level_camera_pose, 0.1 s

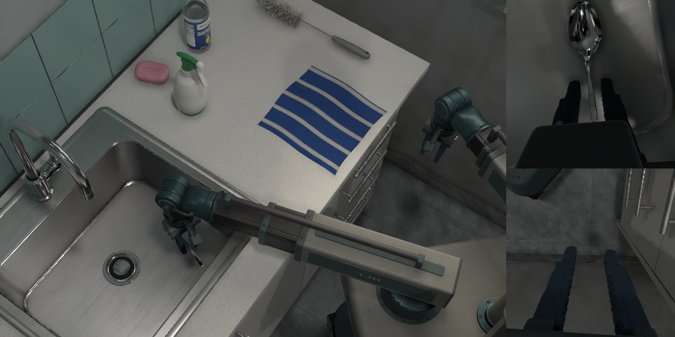R 476 1680 976, -1 100 1, -78 -1 63, 30. L -148 1679 713, 7 99 -10, 80 0 60, 21. Camera 2436, 1 87 48, 100 -1 0
R619920494499600501422499563030 L463920428507599490580500560021

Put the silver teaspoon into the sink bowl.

L463920428507599490580500560030
